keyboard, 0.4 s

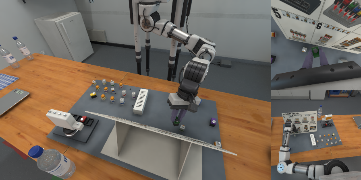R 142 477 298, -18 96 -20, -97 -21 -11, 21. Base. Camera 591, -5 70 72, 100 8 0

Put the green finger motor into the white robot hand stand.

> x21 B 0 -32 0.0
